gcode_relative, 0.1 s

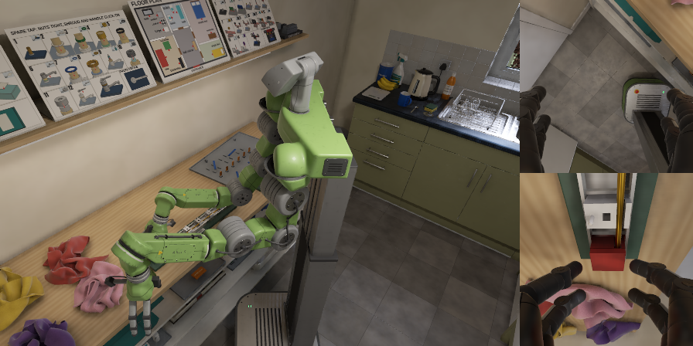R 582 44 934, 32 32 -89, -76 65 -4, 51, tips 18 -33 147, 18 33 147, -18 33 147, -18 -32 147. L 480 423 1146, 0 0 -100, 0 -100 0, 126, tips 18 74 147, 18 -74 147, -18 -74 147, -18 74 147. Base. Camera 225 993 2068, -6 -80 -60, -100 4 5

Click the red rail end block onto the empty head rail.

T1 G91 G1 X0.0 Y0.0 Z0.0 A0.0 B0.0 C0.0 S50.5
